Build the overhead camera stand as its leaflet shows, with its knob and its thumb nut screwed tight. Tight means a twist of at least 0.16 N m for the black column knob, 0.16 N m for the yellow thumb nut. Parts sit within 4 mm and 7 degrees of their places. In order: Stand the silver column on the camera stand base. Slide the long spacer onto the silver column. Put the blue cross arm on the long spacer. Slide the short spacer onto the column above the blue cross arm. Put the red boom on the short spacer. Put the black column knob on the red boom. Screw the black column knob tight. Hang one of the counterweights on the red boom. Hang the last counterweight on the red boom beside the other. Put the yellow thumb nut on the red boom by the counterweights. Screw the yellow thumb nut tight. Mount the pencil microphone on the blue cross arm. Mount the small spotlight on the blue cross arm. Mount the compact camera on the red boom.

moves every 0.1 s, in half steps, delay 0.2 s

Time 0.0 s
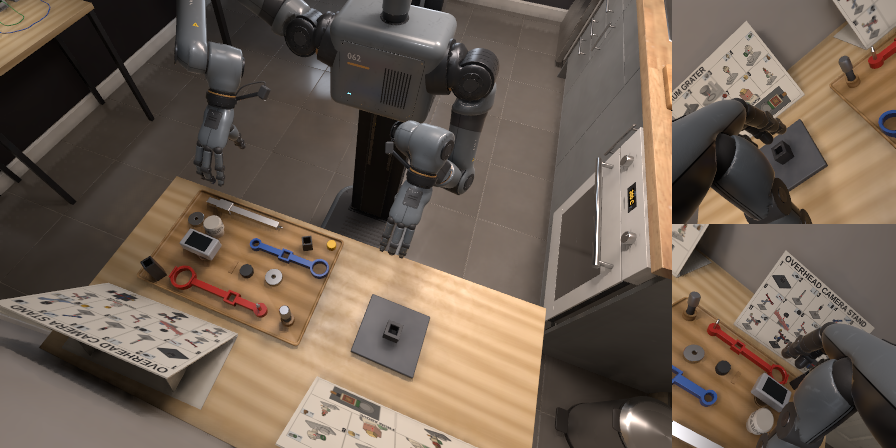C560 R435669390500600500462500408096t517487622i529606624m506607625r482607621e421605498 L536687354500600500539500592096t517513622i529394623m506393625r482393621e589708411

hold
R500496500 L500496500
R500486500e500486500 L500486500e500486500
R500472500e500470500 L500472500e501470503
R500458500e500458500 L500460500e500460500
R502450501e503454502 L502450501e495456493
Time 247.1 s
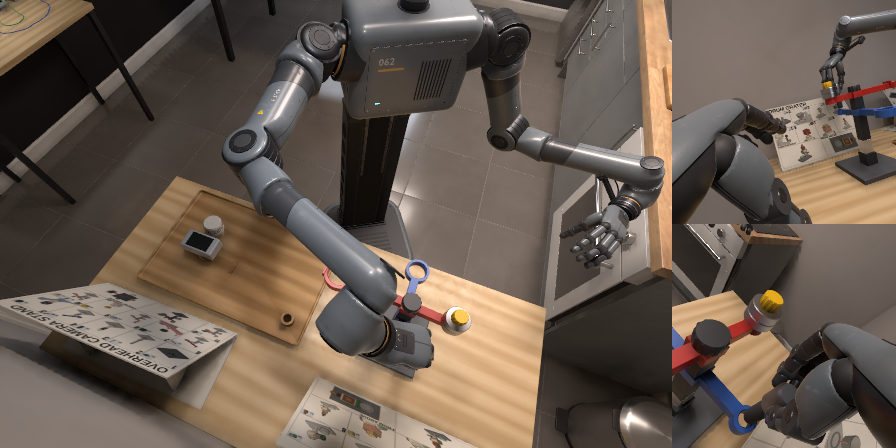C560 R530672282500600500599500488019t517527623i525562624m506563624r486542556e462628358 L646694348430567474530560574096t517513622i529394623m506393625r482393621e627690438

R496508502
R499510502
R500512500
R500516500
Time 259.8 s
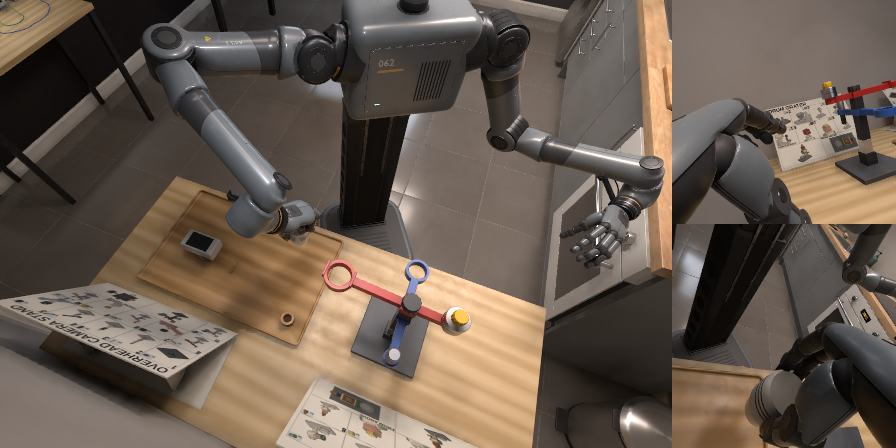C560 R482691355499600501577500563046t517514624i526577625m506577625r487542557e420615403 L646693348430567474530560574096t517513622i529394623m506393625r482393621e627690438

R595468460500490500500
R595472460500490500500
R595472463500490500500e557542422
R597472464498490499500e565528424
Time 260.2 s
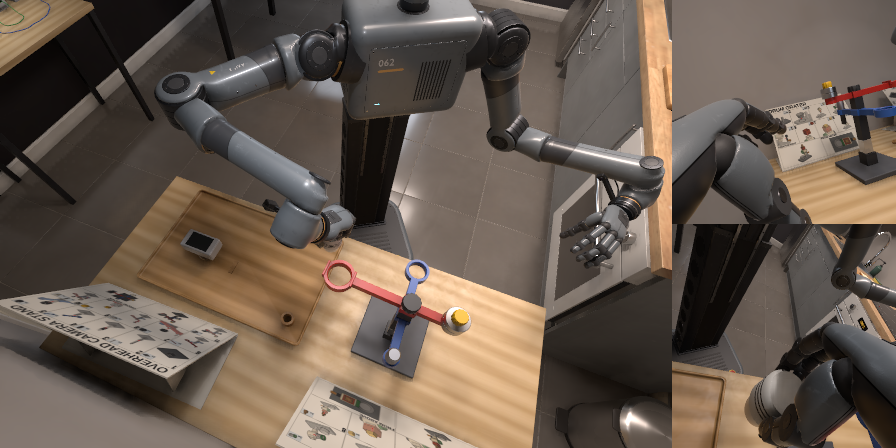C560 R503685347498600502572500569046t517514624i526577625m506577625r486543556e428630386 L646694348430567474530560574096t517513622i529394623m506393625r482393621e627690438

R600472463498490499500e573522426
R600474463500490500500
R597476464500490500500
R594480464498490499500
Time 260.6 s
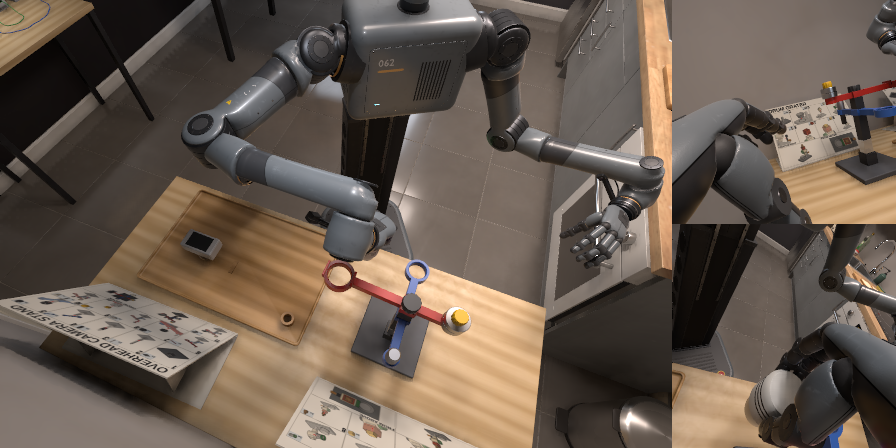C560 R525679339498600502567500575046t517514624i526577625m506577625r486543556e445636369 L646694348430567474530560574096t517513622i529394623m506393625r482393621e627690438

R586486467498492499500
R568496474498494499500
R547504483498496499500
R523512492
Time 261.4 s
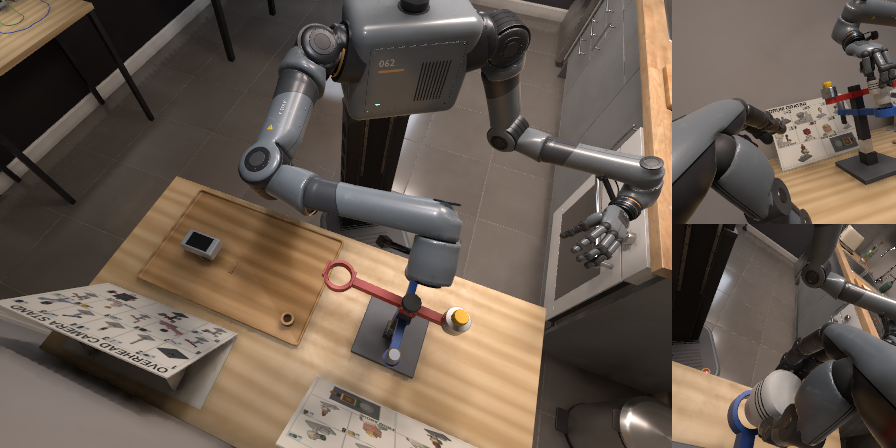C560 R549678330498600501560500580046t517514624i526577625m506577625r486543556e467638358 L646694348430567474530560574096t517513622i529394623m506393625r482393621e627690438

hold
R500498500
hold
hold
R501500503497500501500
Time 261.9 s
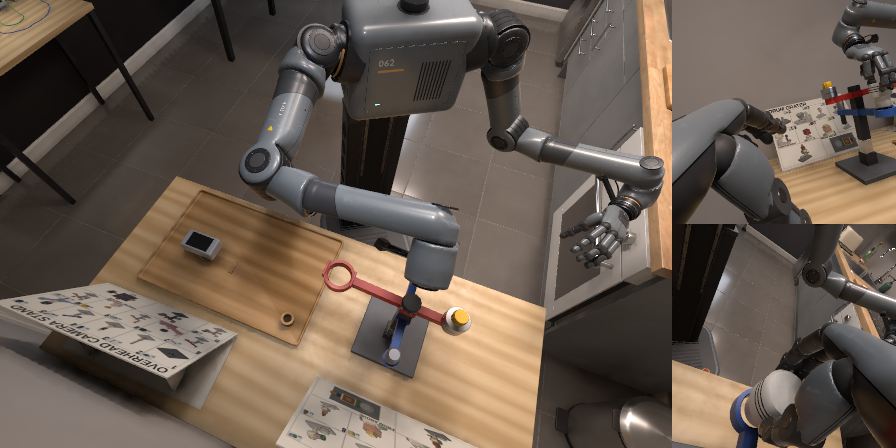C560 R549679330498600502560499580046t517514624i526577625m506577625r486543556e467639358 L646694348430567474530561574096t517513622i529394623m506393625r482393621e627690438

hold
R501504503497500501500
R501508503497500501500e497498501
R499510502e495496501
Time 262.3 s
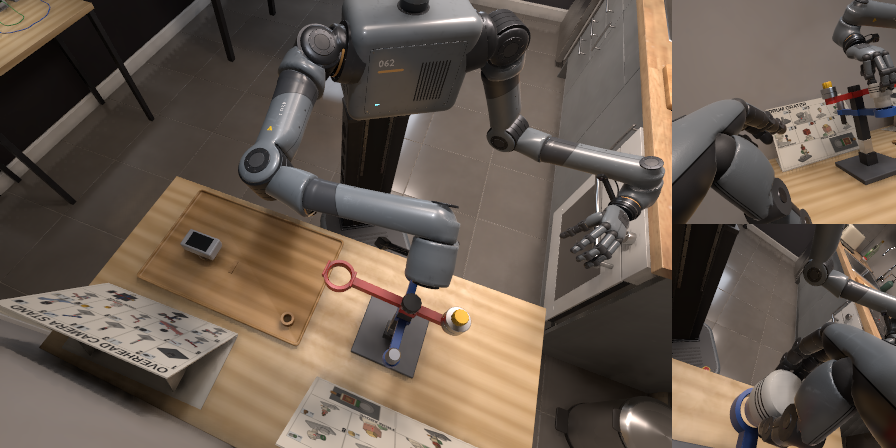C560 R549680330498600500560501580046t517514624i526577625m506577625r486543556e467639358 L646694348430567474530561574096t517513622i529394623m506393625r482393621e627690438

R499512502
R499520502
R499526502
R500526500
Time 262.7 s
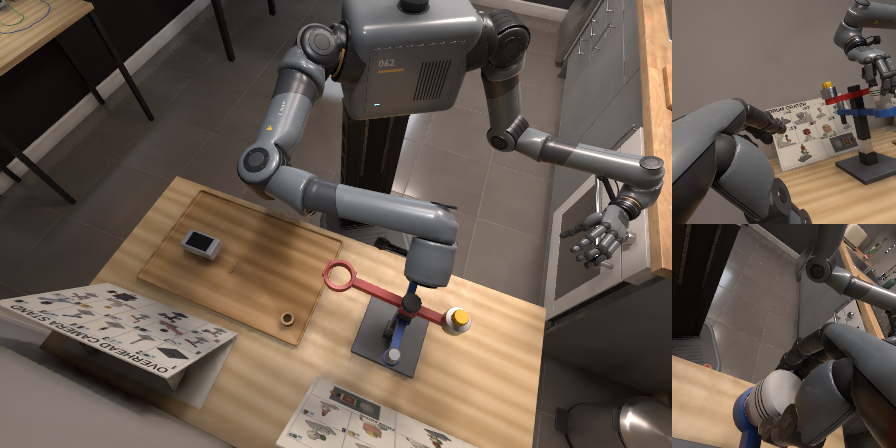C560 R549683330498600500560502580046t518514624i526577625m506577625r486543556e466639359 L646694348430567474530561574096t517513622i529394623m506393625r482393621e627690438

R500522500
R500514500
R500506500
hold
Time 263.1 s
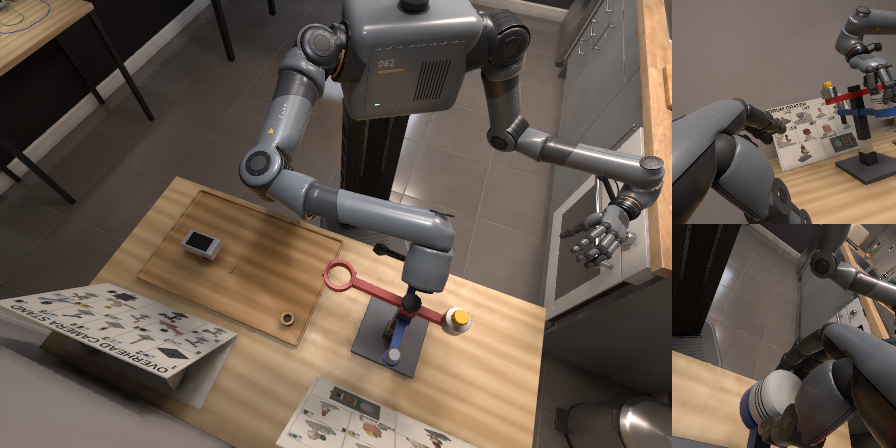C560 R549688330498600500560502580046t518515624i526577625m506577625r486543556e466641359 L646694348430567474530560574096t517513622i529394623m506393625r482393621e627690438

hold
Rt501515498i500493499m500492498
Rt500499500i500499500m500499500
Ri500501500m500501500
Rt500499500i500502500m500502500
R498502499t500499500i500502500m500502500
Rt500498500i500503500m500503500
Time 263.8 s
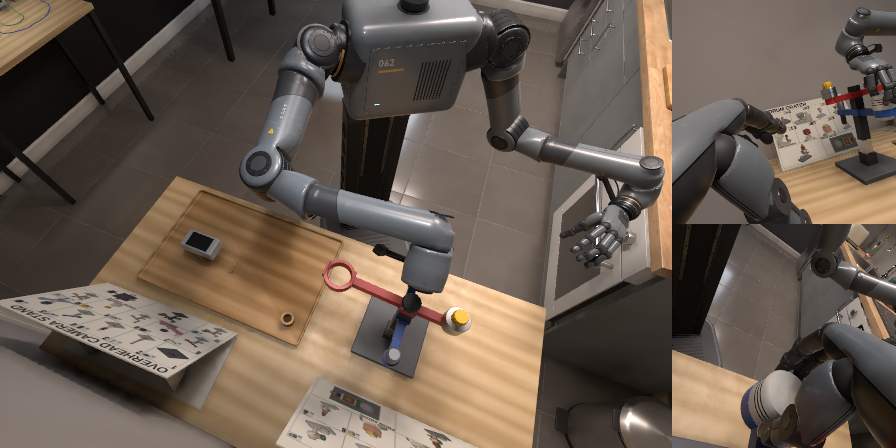C560 R549688330498600500560502580050t518512624i526578625m506579625r486543556e466641359 L646694348430567474530561574096t517513622i529394623m506393625r482393621e627690438

R500500500t500494500i501507500m500507500r500498504
Rt500496500m500506500r500497506
Ri500504500r500498508
Rt499500500m500501500
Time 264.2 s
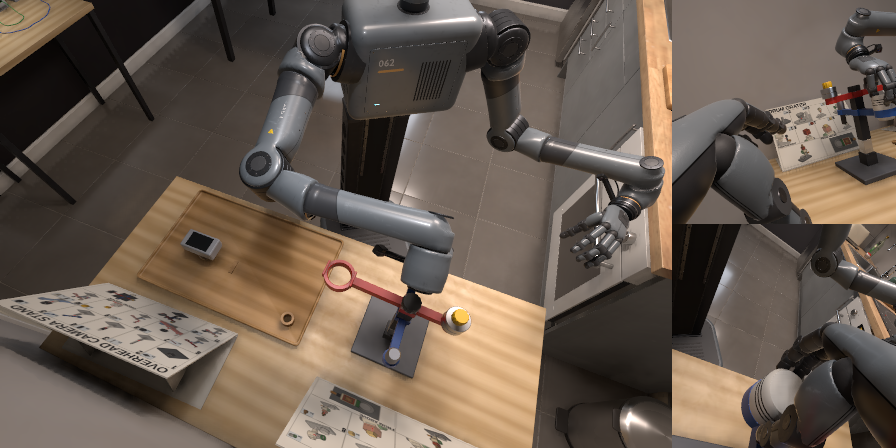C560 R549688330498600500560502580061t517508624i527585625m506585625r487541559e466641359 L646694348430567474530560574096t517513622i529394623m506393625r482393621e627690438

R500496500t499495500i501505500m500505500r500500504
R499488502t500493500i501507500m500507500
R497478505t500494500r500500502
R492470509500498500500
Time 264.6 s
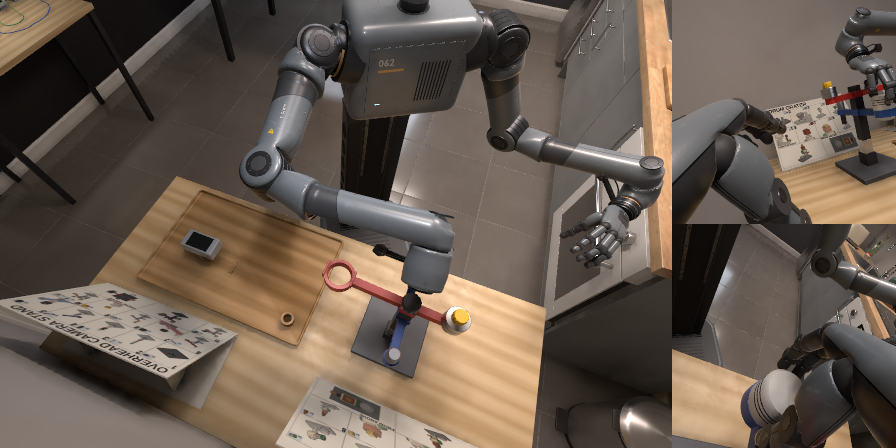C560 R549687330498600500560502580070t517503624i528590625m506590625r487540566e466641359 L646694348430567474530560574096t517513622i529394623m506393625r482393621e627690438

R478470518
R460476530500498500500
R439492541500496500500
R423508553
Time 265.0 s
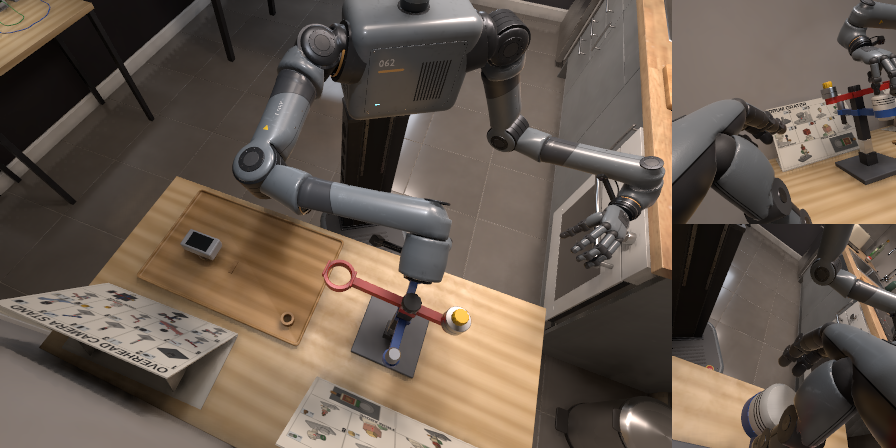C560 R543681335498600499559502581076t517500624i528593625m506592625r487540567e460639361 L646694348430567474530561574096t517513622i529394623m506393625r482393621e627690438

R412518556500496500500i500501500m500501500e415490550
R406520552503494499500
R403520543503494499500
R404522539502496501500
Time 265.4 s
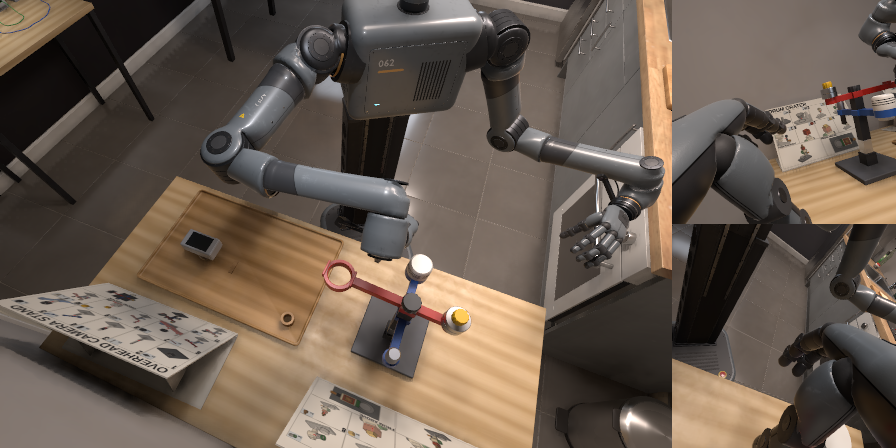C560 R526684345498600499556502583076t517500624i528593625m506593625r487540567e443637371 L646694348430567474530561574096t517513622i529394623m506393625r482393621e627690438

R405522537502496501500
R404524539502494501500
R403524536500494500500
R403524532500496500500e457444567
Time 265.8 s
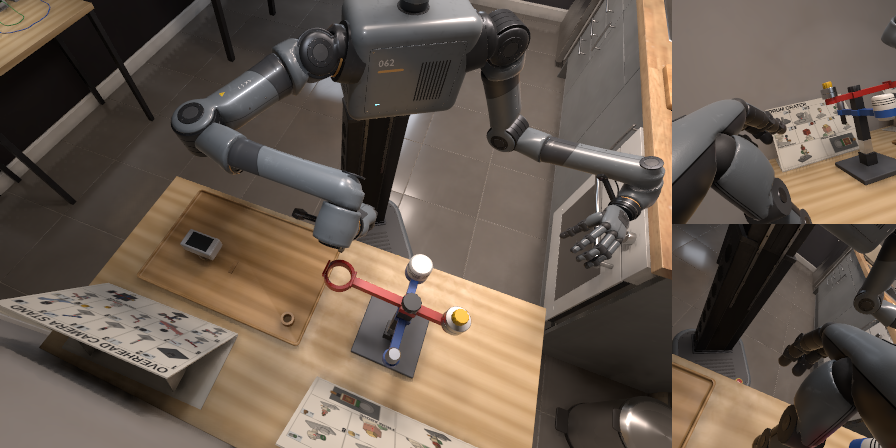C560 R502689355499600499553502585077t517500624i528593625m506593625r487540567e428631386 L646694348430567474530561574096t517513622i529394623m506393625r482393621e627690438

R402522529502496501500e469442558
R400520525502494501500e478444554
R399520523502494501500e484442551
R397522522502496501500
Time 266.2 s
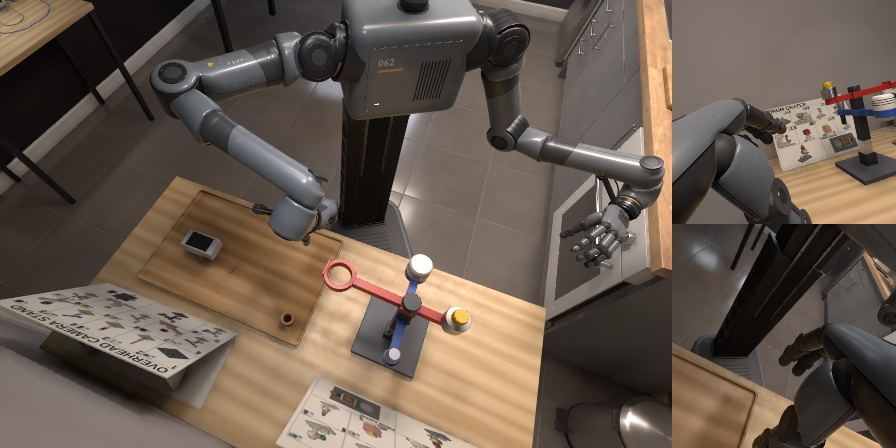C560 R483694360499600499550501587077t517500624i528593625m506593625r487540567e420619400 L646694348430567474530561574096t517513622i529394623m506393625r482393621e627690438

R397524522500496500500
R395526522500494500500
R395524518502494501500
R398522513502496501500
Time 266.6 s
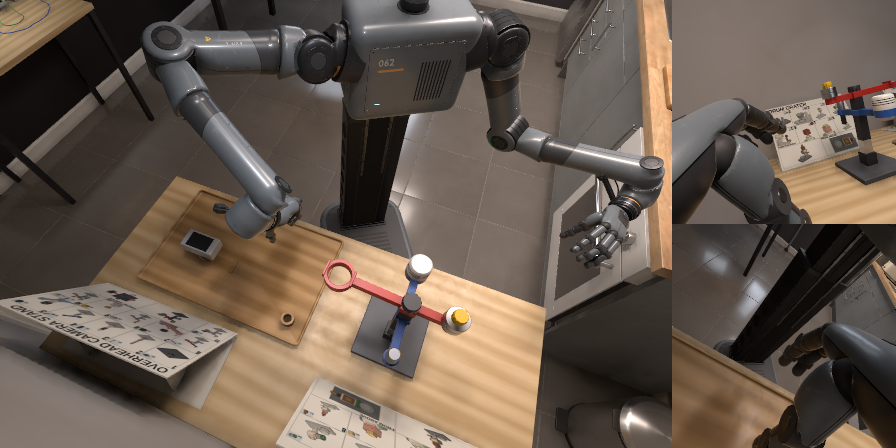C560 R461699365500600499547501588077t517500624i528593625m506593625r487540567e419607409 L646694348430567474530561574096t517513622i529394623m506393625r482393621e627690438

R399520511500496500500
R397520510500494500500
R395520506
R397522503501496503500
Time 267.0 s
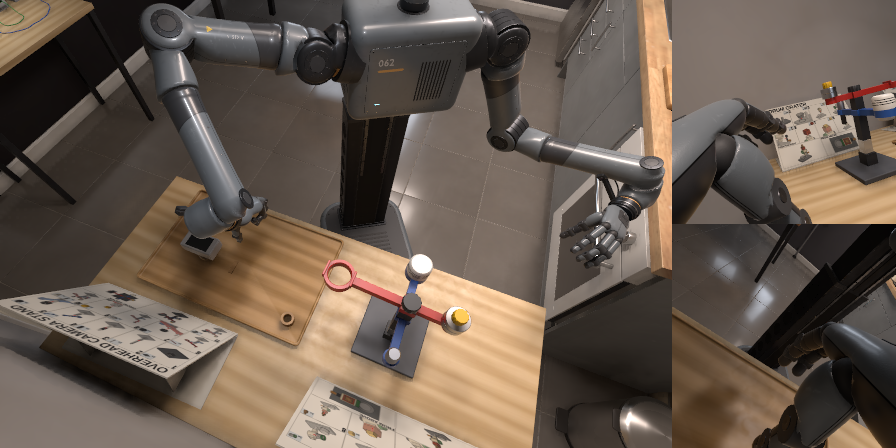C560 R435704367500600500543500590077t517500624i528593625m506593625r487540567e420603412 L646694348430567474530561574096t517513622i529394623m506393625r482393621e627690438

R399524499501494503500
R404524495500494500500
R413526491500496500500
R428528489499496502500
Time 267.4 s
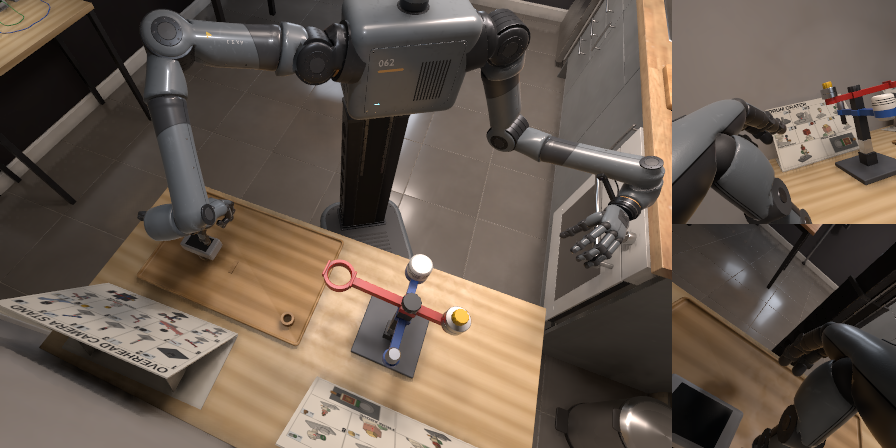C560 R416709367501600500541500591077t517500624i528593625m506593625r487540567e418608411 L646694348430567474530561574096t517513622i529394623m506393625r482393621e627690438

R449528492
R472524496
R490516497
R499510497
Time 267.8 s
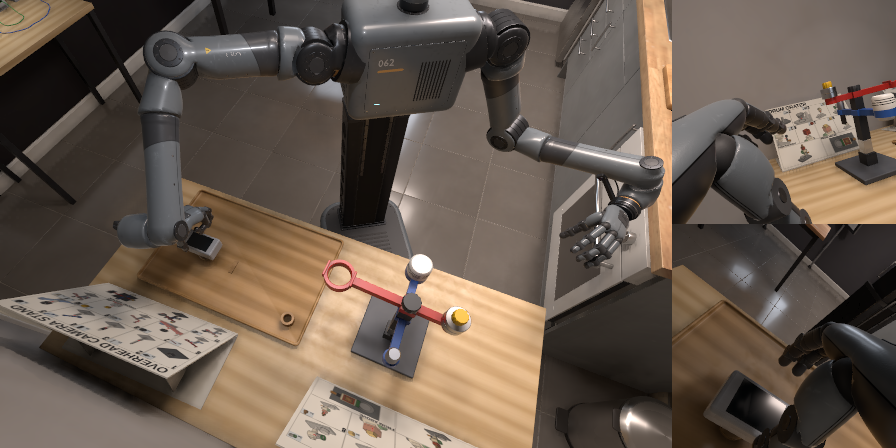C560 R404714365501600500539500592077t517500624i528593625m506593625r487540567e418616409 L646694348430567474530560574096t517513622i529394623m506393625r482393621e627690438

hold
hold
R500500500
hold
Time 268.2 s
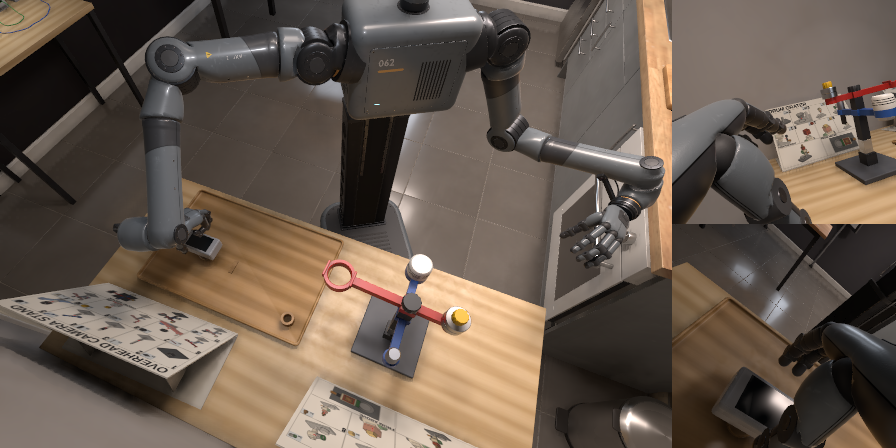C560 R404716365500600500539500592077t517500624i528593625m506593625r487540567e418617409 L646694348430567474530560574096t517513622i529394623m506393625r482393621e627690438

hold
R500508500
R502518501500498500500
R502534501
R503544499500498500500
R504542500
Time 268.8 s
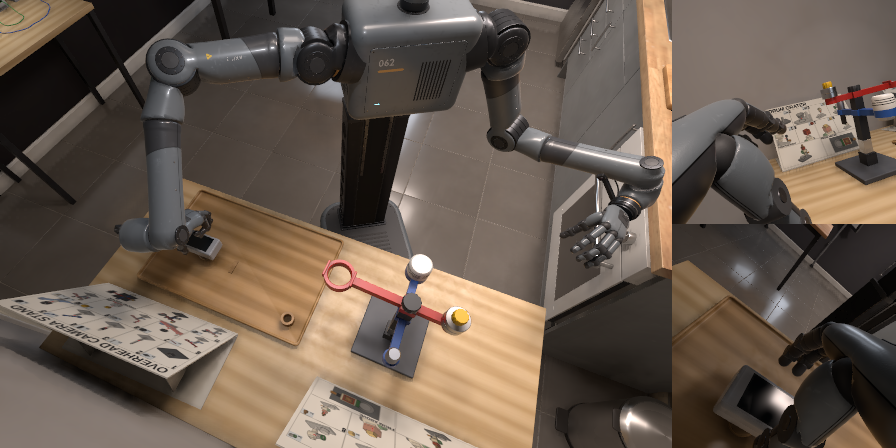C560 R404718365500600500538500592077t517500624i528593625m506593625r487540567e418620408 L646694348430567474530561574096t517513622i529394623m506393625r482393621e627690438

R503532499
R500522500
R500512500
hold
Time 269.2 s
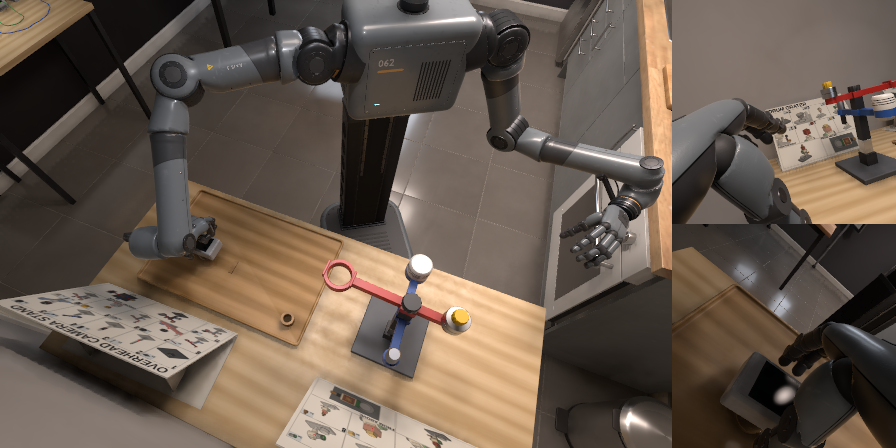C560 R404727365500600500538500593077t517500624i528593625m506593625r487540567e418626407 L646694348430567474530560574096t517513622i529394623m506393625r482393621e627690438

hold
Rt500502500i500498500m500497500
Rt500504500i500496500m500495500
Ri500496500m500495500
Rt500504500i500496500m500495500
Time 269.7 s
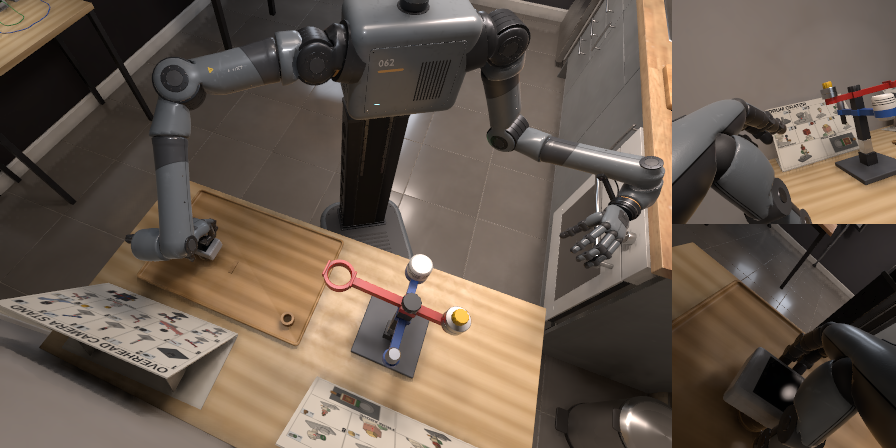C560 R404728365500600500538500593074t517501624i528592625m506592625r487540567e418626407 L646694348430567474530560574096t517513622i529394623m506393625r482393621e627690438

Rt500504500i500496500m500495500
Rt500504500i500496500m500495500
Rt500504500i500496500m500495500
Rt500504500i500496500m500495500
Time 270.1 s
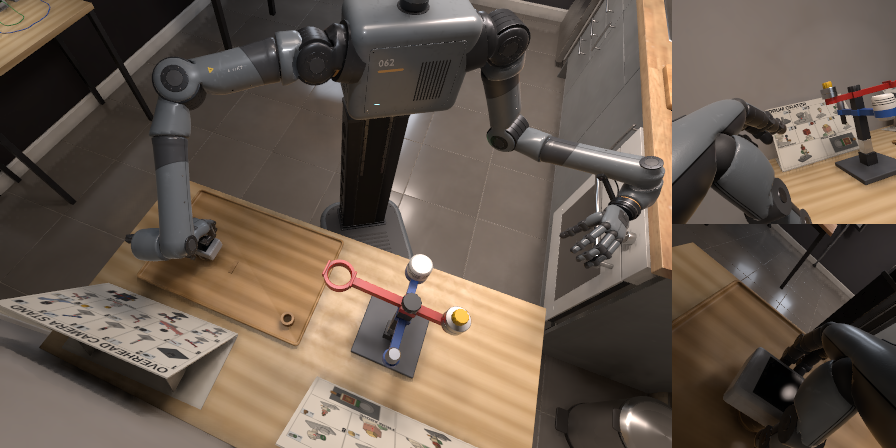C560 R404728365500600500538500593062t517507624i527586625m506584625r487540567e418626407 L646694348430567474530560574096t517513622i529394623m506393625r482393621e627690438

Rt500504500i500496500m500495500
Rt500504500i500495500m500500499
Rt500504500i500495500m500501500
Rt500499500i500499500
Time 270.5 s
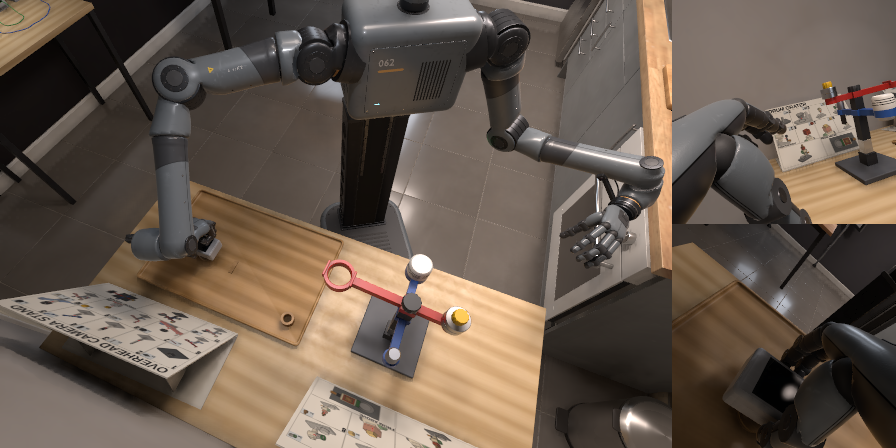C560 R404728365500600500538500593054t517511624i527581625m506582625r487540567e418626407 L646694348430567474530561574096t517513622i529394623m506393625r482393621e627690438

Rt500509499i500496499m500494499r500500499
Rt501521497i499490499m500488498r500500497
Rt502529494i499485498m500485496
Rt502528495r500500497
R501498503t502530494i499484498m500484496r500500497
Rr500500497
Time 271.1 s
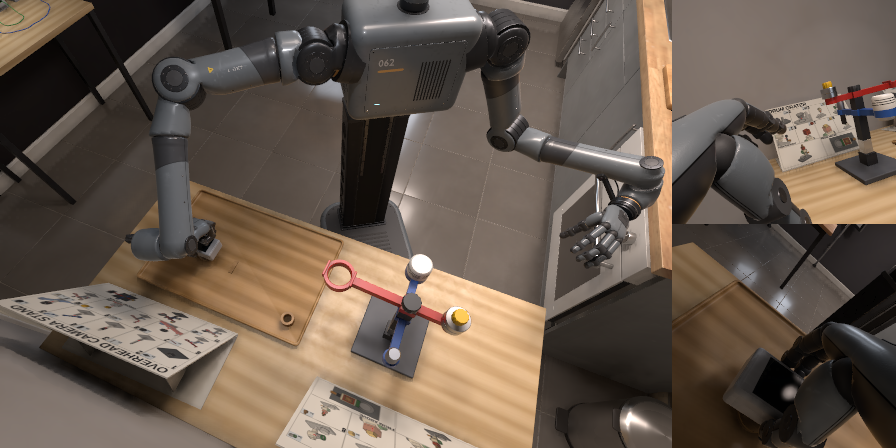C560 R404728365500600500538500593050t517513623i527580625m506580624r487540564e418626407 L646694348430567474530560574096t517513622i529394623m506393625r482393621e627690438

R500496500t503530494r500500497
R500492500
R500486500r500501497
R502472501
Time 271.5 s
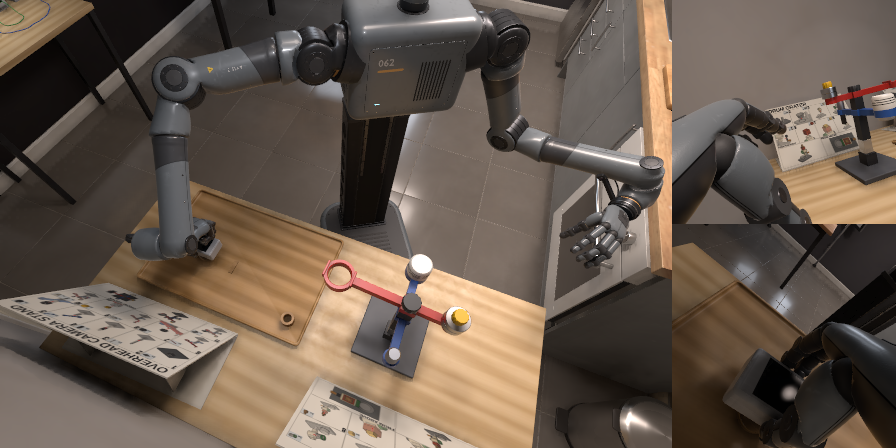C560 R404728365500600500538500593050t516513624i526579625m506579624r487540560e418626407 L646694348430567474530560574096t517513622i529394623m506393625r482393621e627690438

R502460501
R500458500r500501498
R501470503
R501484503
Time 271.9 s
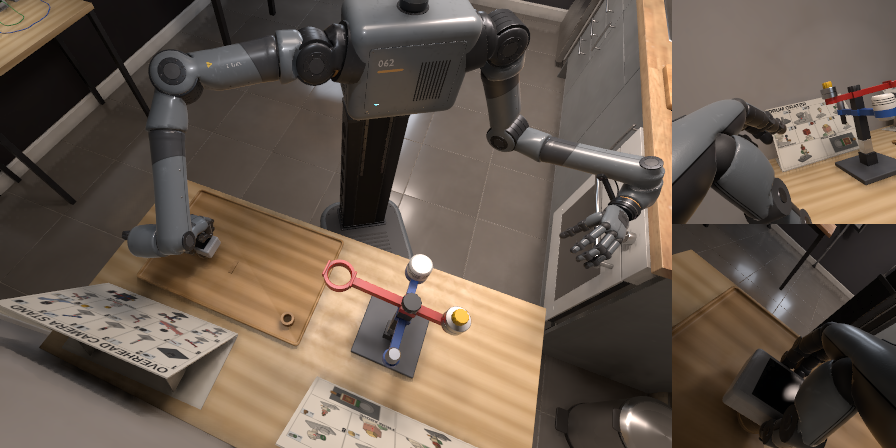C560 R404722365500600500538500593050t516513624i526579625m506579624r487541558e417621408 L646694348430567474530560574096t517513622i529394623m506393625r482393621e627690438

hold
hold
R507490495500504500500
R517478491500508500500
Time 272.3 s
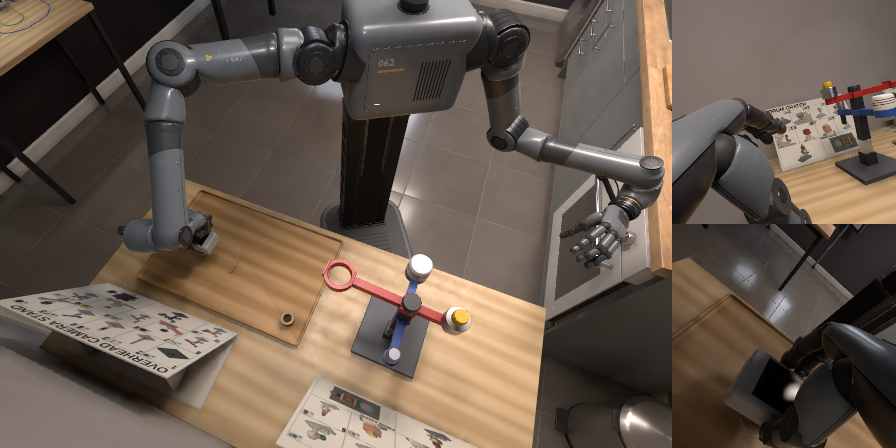C560 R404719365500600500538500593050t516513624i526579625m506579624r487542556e417619409 L646694348430567474530560574096t517513622i529394623m506393625r482393621e627690438

R534460485500518500500
R550444478500526500500
R562434473499532502500
R568428470499536502500t505531494r500501500
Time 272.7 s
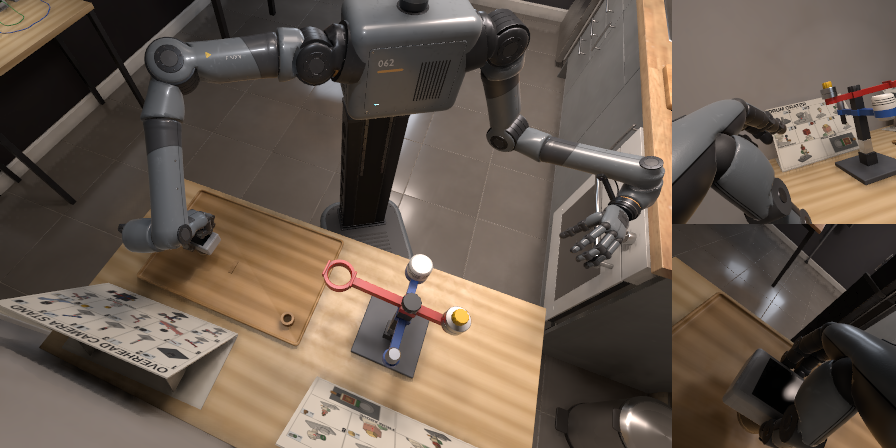C560 R410713363500600500547500588050t516513624i526579625m506579624r487542556e418614409 L646694348430567474530560574096t517513622i529394623m506393625r482393621e627690438

R573428466500538500500
R576432465501538498500
R576434465500536500500
R577436463500536500500
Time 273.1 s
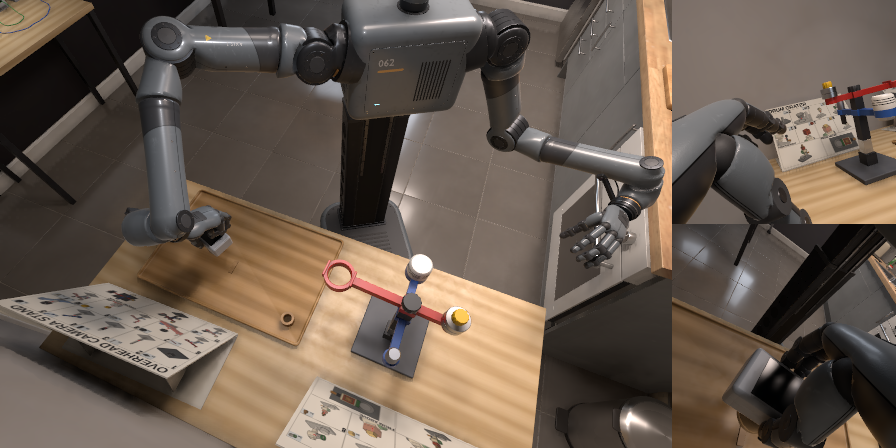C560 R424698356498600499568502573050t518512624i526579625m506579624r486543556e419606411 L646694348430567474530560574096t517513622i529394623m506393625r482393621e627690438

R576436465500538500500
R576436468500538500500t502531493
R579438467498536499500
R579438467498536499500
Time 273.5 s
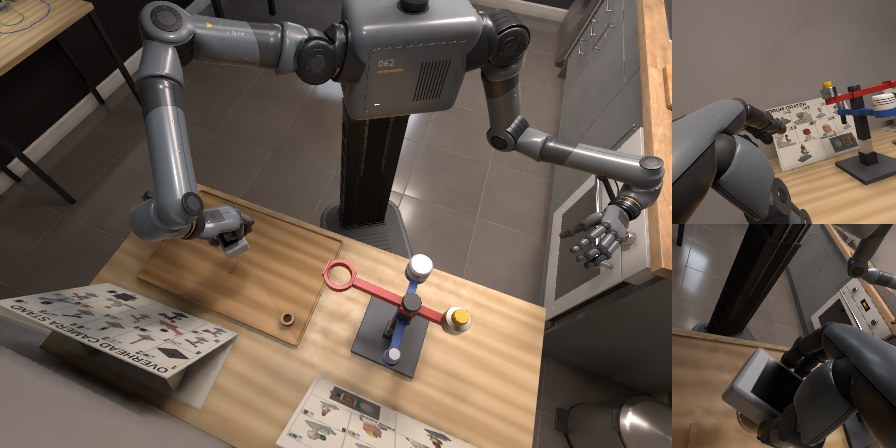C560 R441685348497600500586502551050t518512624i526579625m506579624r486543556e421600412 L646694348430567474530560574096t517513622i529394623m506393625r482393621e627690438

R577440466500538500500
R577440463500538500500
R582442462501536498500
R584444463500536500500
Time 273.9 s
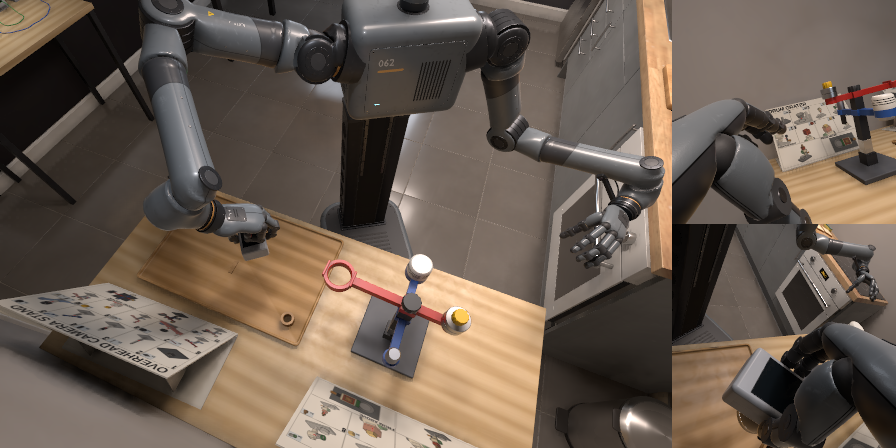C560 R458672341496600501597503525050t518513624i526579625m506579624r486543556e421597413 L646694348430567474530560574096t517513622i529394623m506393625r482393621e627690438

R584448458498538499500
R585454457498538499500
R587460458500536500500
R587464460500536500500e502538457
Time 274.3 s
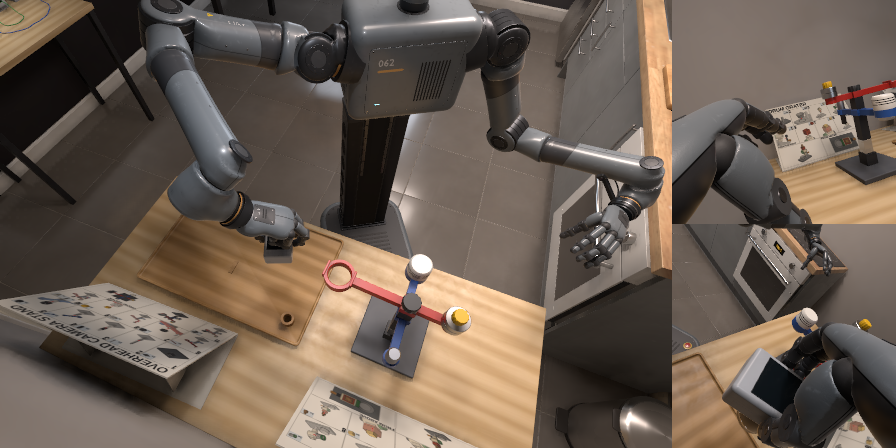C560 R476661333497600502600503498050t518513624i526579625m506579624r486543556e421602409 L646694348430567474530560574096t517513622i529394623m506393625r482393621e627690438

R587472460498536499500e506536453
R584480463498534499500t501530494m500485497e511538449
R570496471498526499500e513532454
R549510480497518501500
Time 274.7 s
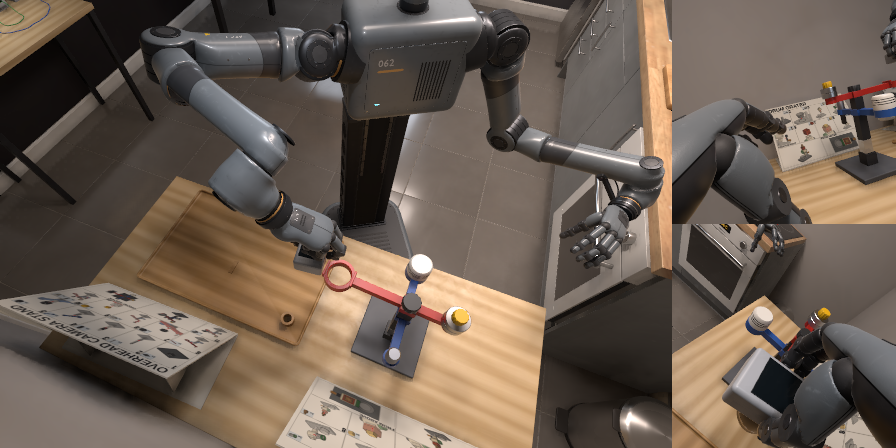C560 R497654323497600504595504468050t517513624i526579625m506579625r486543556e422611398 L646694348430567474530560574096t517513622i529394623m506393625r482393621e627690438

R525518489497510501500
R506520497498504499500
R499516502
R499508502
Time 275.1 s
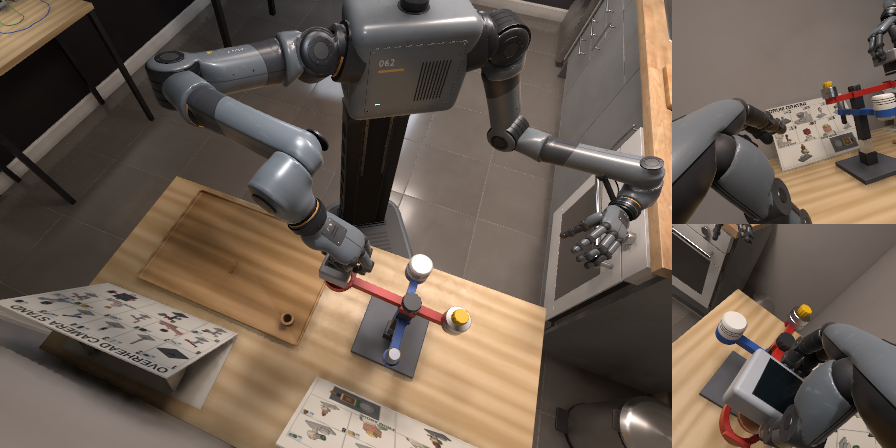C560 R504657320497600504591504460050t516513624i526579625m506579625r486543556e423615394 L646694348430567474530560574096t517513622i529394623m506393625r482393621e627690438

R500502500
hold
hold
hold
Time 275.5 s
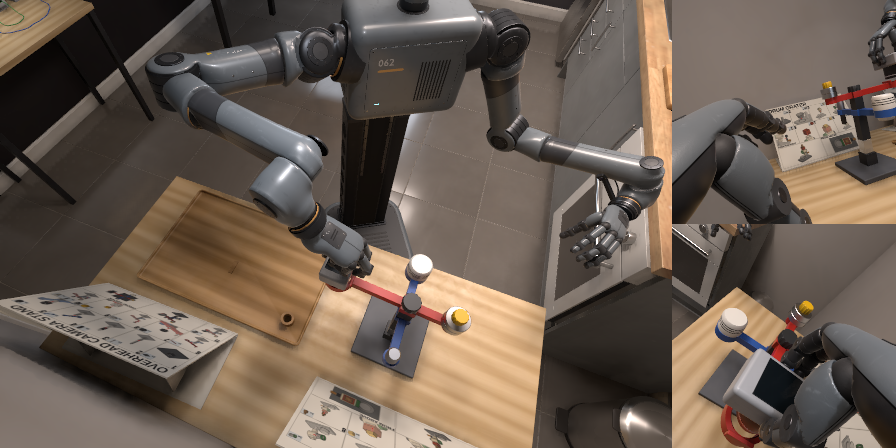C560 R503659320498600503591503460050t516513624i526579625m506579625r486543556e423615394 L646694348430567474530560574096t517513622i529394623m506393625r482393621e627690438

R499498502
R499500502499500502500t504530494
R498504503496500502500
R498508503
R499512502
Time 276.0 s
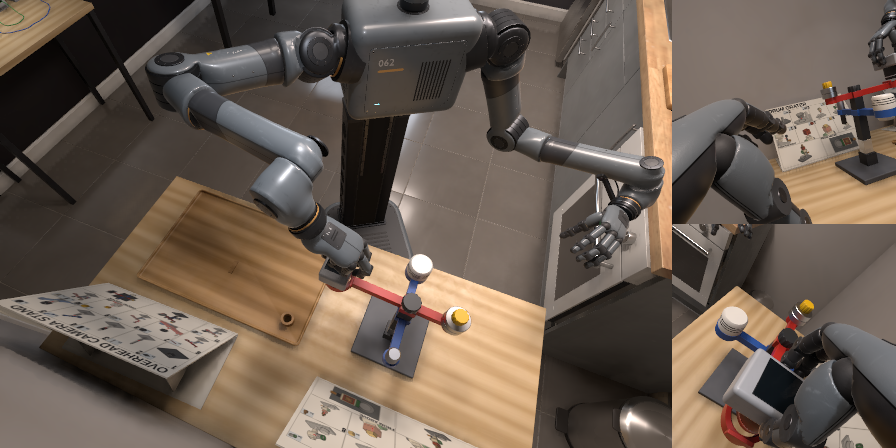C560 R503659320497600502591504460050t517513624i526579625m506579625r486543556e423615394 L646694348430567474530560574096t517513622i529394623m506393625r482393621e627690438

R500512500
R500512500
R502512501
R501518503
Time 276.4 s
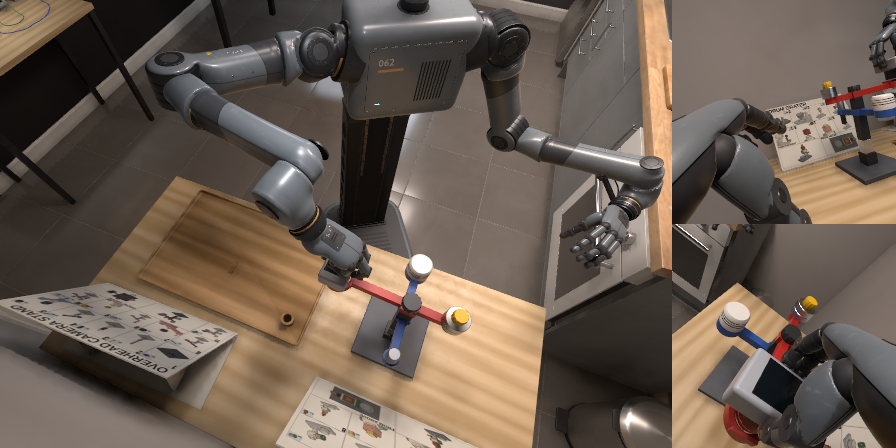C560 R503663321497600502591504460050t517513624i526579625m506579625r486543556e423615395 L646694348430567474530560574096t517513622i529394623m506393625r482393621e627690438

R498526503
R498530503
R499530502
R499524502
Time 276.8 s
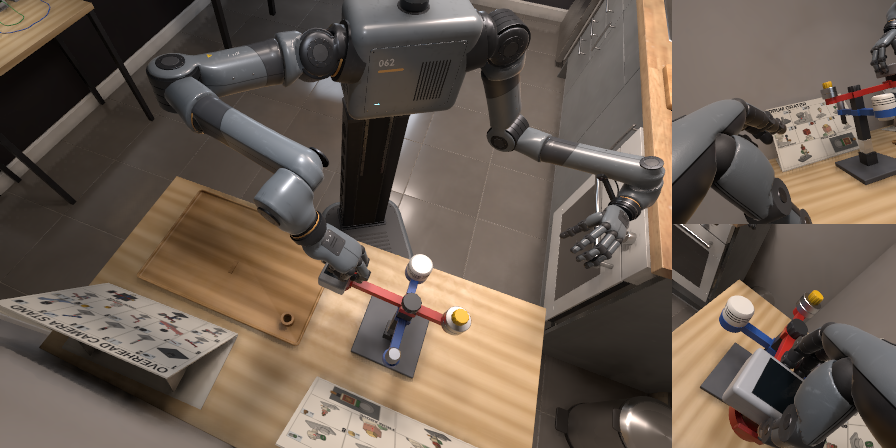C560 R503669321497600502591504460050t517513624i526579625m506579625r486543556e423617395 L646694348430567474530560574096t517513622i529394623m506393625r482393621e627690438

R500516500
R500508500
R500504500
R501502503
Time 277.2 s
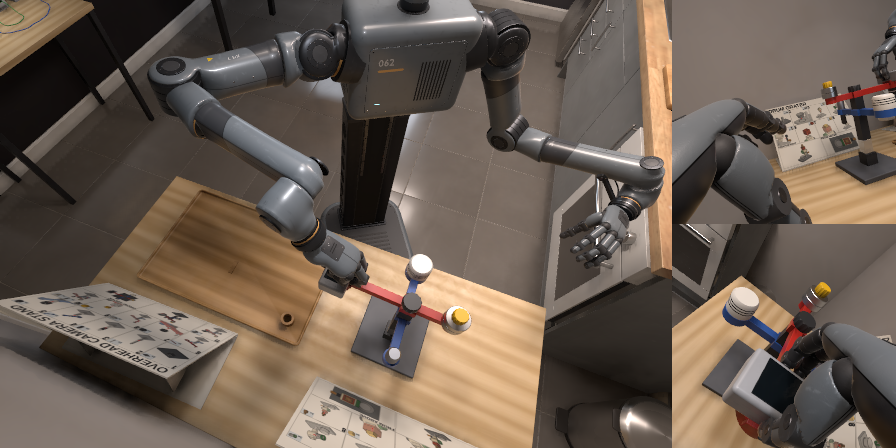C560 R503673321497600502591504460050t517513624i526579625m506579625r486543556e423618395 L646694348430567474530560574096t517513622i529394623m506393625r482393621e627690438

hold
hold
hold
R500502500t501522496i499489498m500489497
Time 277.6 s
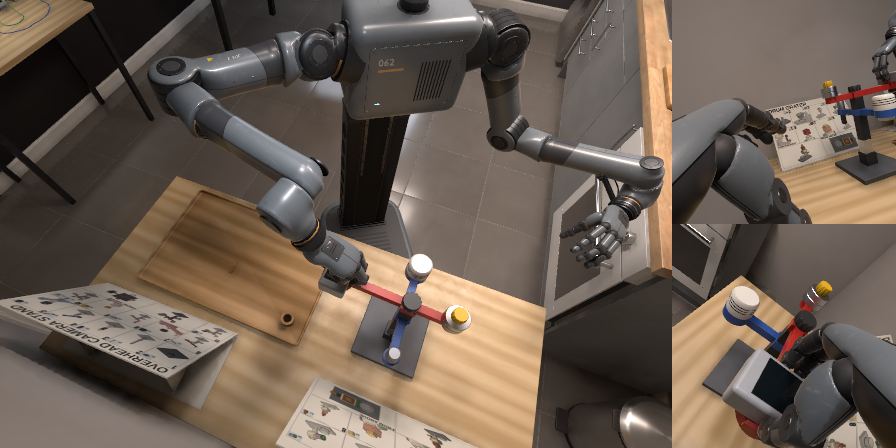C560 R503673321497600502591504460050t517513624i526579625m506579625r486543556e422618395 L646694348430567474530560574096t517513622i529394623m506393625r482393621e627690438

Rt500506500i500497500m500497500
R500500500t500499500i500501500m500501500
Rt500499500i500502500m500502500
Ri500503500m500502500
Rt500499500i500503500m500503500
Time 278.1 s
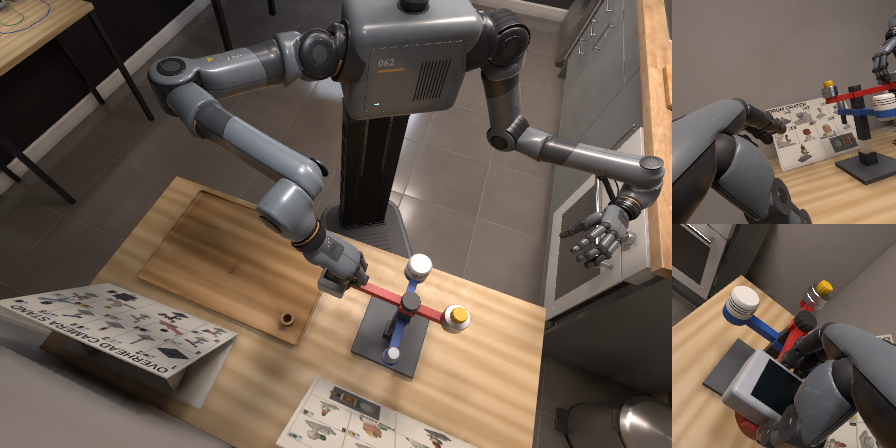C560 R503673321497600502591504460054t517510624i527580625m506580625r486543556e422619395 L646694348430567474530560574096t517513622i529394623m506393625r482393621e627690438

Rt500495500i501506500m500506500r500499502
Ri500504500r500498506
Rr500497507
Rt500500499r500498506
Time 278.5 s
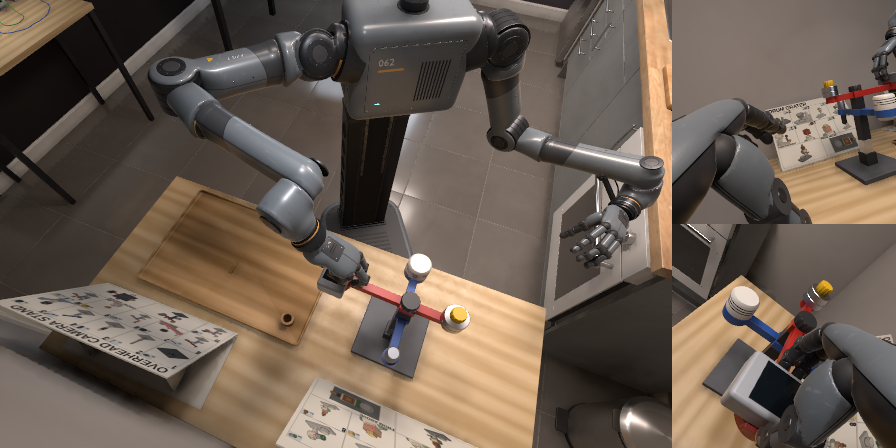C560 R503673321497600502591504460065t517505624i527586625m506586625r487541560e423619395 L646694348430567474530561574096t517513622i529394623m506393625r482393621e627690438

R500498500t500497500i500505500m500505500r500500504
R500494500t500492500i501510500m500510500r500500503
R500484500t500491500i501511500m500510500
R500470500
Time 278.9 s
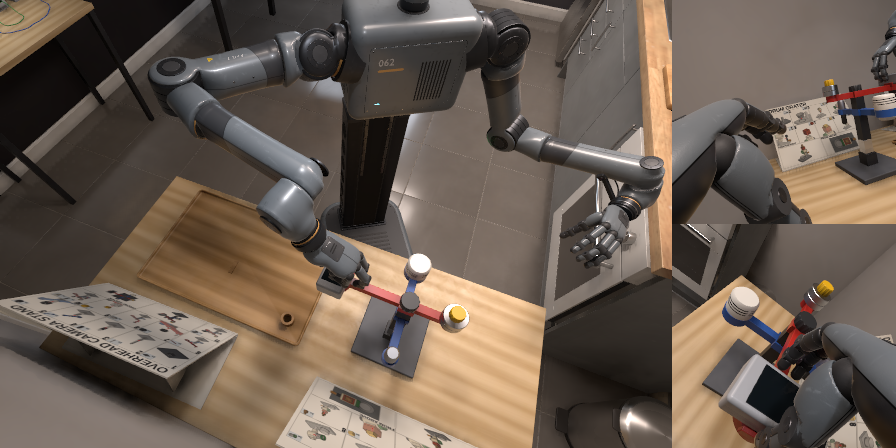C560 R503672321497600502591504460074t517501624i528591625m506591625r487540565e423618395 L646694348430567474530560574096t517513622i529394623m506393625r482393621e627690438

R499460502
R495452509
R491450520
R483456537
